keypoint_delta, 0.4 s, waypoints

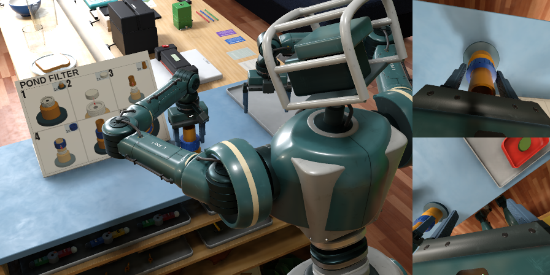R 157 834 1267, 1 100 -1, 100 -1 -1, 110. L -75 915 1216, 0 100 -1, -94 0 -33, 66. Base. Camera 1002, -2 60 80, 100 3 0

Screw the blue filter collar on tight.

R500500500 L501500500520501507478500494 B500500500
